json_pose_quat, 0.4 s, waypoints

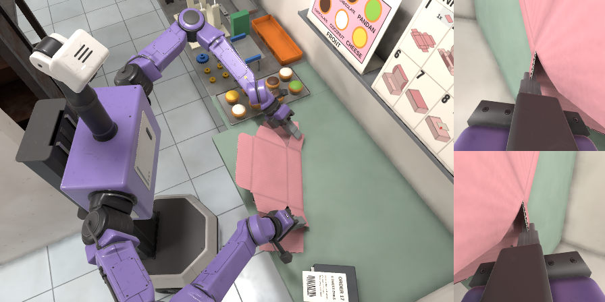R 577 -179 41, 70 32 -64, 54 35 76, 2. L 607 142 41, 63 -44 -64, -46 45 -77, 2. Base. Camera 424 -507 1018, -6 52 -85, 100 -2 -8
{"right": {"position": [0.577, -0.179, 0.041], "rotation": [0.247, 0.452, 0.785, 0.345], "gripper": 0.002}, "left": {"position": [0.607, 0.142, 0.041], "rotation": [0.215, -0.377, 0.823, -0.367], "gripper": 0.002}, "base": [0.000, 0.000, 0.000]}

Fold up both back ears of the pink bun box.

{"right": {"position": [0.576, -0.189, 0.028], "rotation": [0.083, 0.624, 0.700, 0.337], "gripper": 0.000}, "left": {"position": [0.608, 0.151, 0.027], "rotation": [0.048, -0.557, 0.753, -0.346], "gripper": 0.000}, "base": [0.000, 0.000, 0.001]}
